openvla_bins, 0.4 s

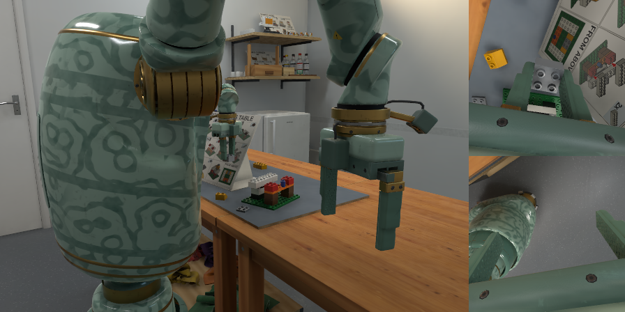R 160 87 465, 1 98 20, 30 19 -93, 110. L -23 -2 1247, 2 98 20, 67 -16 73, 30. Base. Camera 386, -1 -98 -20

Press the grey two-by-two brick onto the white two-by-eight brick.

128 128 128 128 128 128 255 186 134 82 127 124 127 48 128 128 128
